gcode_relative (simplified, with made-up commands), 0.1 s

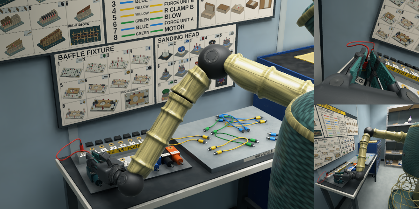R 846 225 84, 100 2 -6, 2 -100 0, 13. Base. Camera -415 921 931, 72 -57 -41, -63 -78 -2

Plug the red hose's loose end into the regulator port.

G91 G1 X0.0 Y0.0 Z-2.0 A0.0 B0.2 C0.0 S24.7
